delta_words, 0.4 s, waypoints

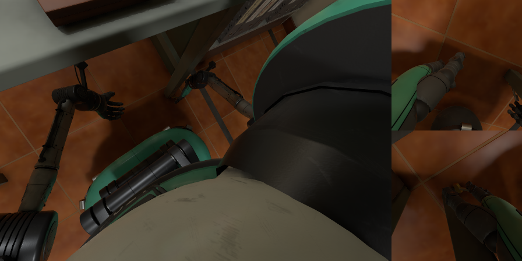R 159 783 294, -70 57 42, 38 80 -46, 48, tips 69 87 87, 34 145 95, 6 156 98, -23 147 95, -49 123 83. L -42 697 142, 90 42 5, 42 -91 3, 0, tips 65 -96 79, 23 -80 105, 5 -84 111, -13 -79 106, -32 -69 91. Base. Head -40 62. Camera 950, 33 94 6, 94 -33 0

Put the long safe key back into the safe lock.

R left 4 up 3 away 6 tipaway 1 tipleft 2 close 1t500500501i500501499m502498503r500501498l500501499 L right 0i500500500m500500500r500500500l500500501 B500500500 E499500
